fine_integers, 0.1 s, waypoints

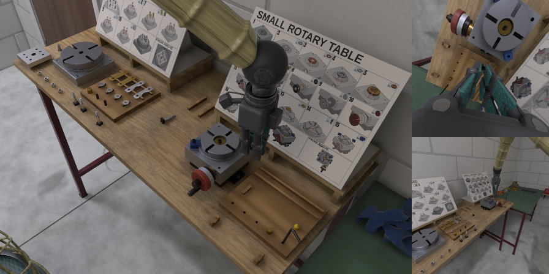R 700 -646 1014, 0 0 -100, 99 12 0, 9. Base. Camera 181 -946 1650, 53 45 -71, 65 -76 0
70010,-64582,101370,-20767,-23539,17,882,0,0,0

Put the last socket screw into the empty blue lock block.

71437,-62562,100994,-18489,-25370,-38,0,2,4,1
